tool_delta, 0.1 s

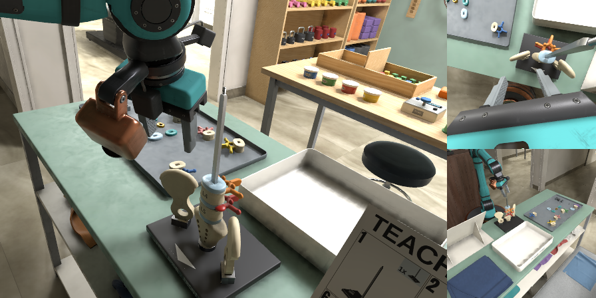R -58 254 446, 8 94 32, 91 6 -41, 61. Camera 1268, 5 52 85, 99 -10 0

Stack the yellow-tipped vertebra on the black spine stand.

R562456513507493474500
